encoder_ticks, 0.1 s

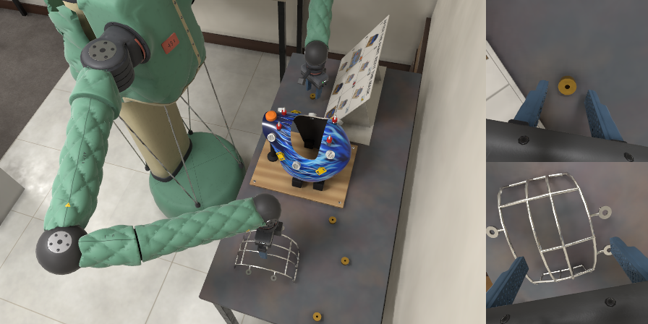R joints 82 71 -100 116 80 -75 36, 646 -419 842, 0 0 -100, -18 98 0, 106. L joints 89 57 -121 127 -112 65 -45, 548 259 762, 0 0 -100, -87 50 0, 48. Torso joints 675. Base. Camera 880 -822 2044, -30 44 -85, 90 43 -10
2981,2853,911,3362,2954,1191,2461,106,3056,2701,668,3490,775,2786,1531,48,675,0,0,2048

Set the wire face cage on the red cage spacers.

2975,2853,909,3362,2948,1197,2463,106,3056,2701,668,3491,774,2787,1531,48,675,0,0,2048
